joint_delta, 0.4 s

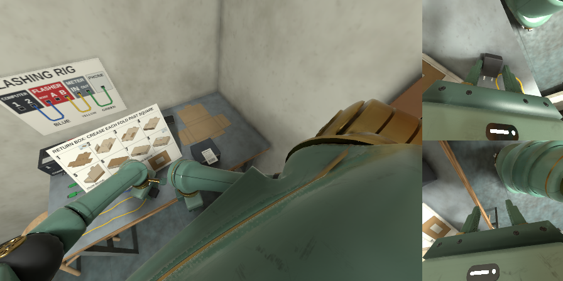R joints 4 17 -42 124 75 -148 39, 251 -112 940, 0 1 -100, -94 34 0, 56. L joints 56 -4 -100 45 87 -72 110, 435 -5 825, 0 0 -100, -53 85 0, 45. Torso joints 484. Base. Head -42 53. Camera 82 -49 1514, 45 -40 -79, -66 -75 0

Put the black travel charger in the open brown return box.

L501500500501501498502479
